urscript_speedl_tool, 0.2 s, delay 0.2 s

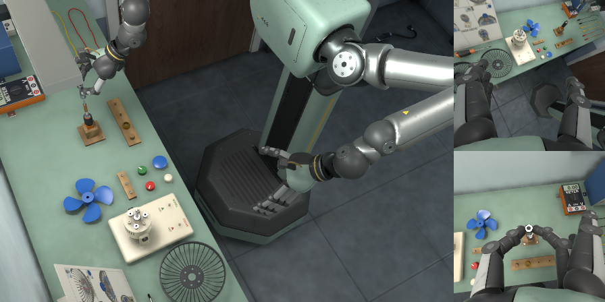R -288 1196 899, -62 74 -26, -42 -4 91, 9, tips 0 -15 145, 23 89 140, 0 12 146, -23 80 145. L 209 1049 550, -66 73 16, 3 -18 98, 126, tips 0 76 145, 23 -74 147, 0 -74 147, -23 -74 147. Base. Camera 2250, 10 86 51, 99 -11 0

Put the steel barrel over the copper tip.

speedl(in_tool([-0.036, -0.002, 0.049, 0.00, 0.00, 0.00]), a=5) # right
rq_move(255) # right
set_thumb([0.000, 0.000, 0.000]) # right
set_index([0.000, 0.000, 0.000]) # right
set_middle([0.000, 0.000, 0.000]) # right
set_ring([0.000, 0.000, 0.000]) # right
speedl(in_tool([0.000, 0.000, 0.000, 0.00, 0.00, 0.00]), a=5) # left
rq_move(0) # left
set_thumb([0.000, 0.000, 0.000]) # left
set_index([0.000, 0.000, 0.000]) # left
set_middle([0.000, 0.000, 0.000]) # left
set_ring([0.000, 0.000, 0.000]) # left
set_base([0.000, 0.000, 0.00])
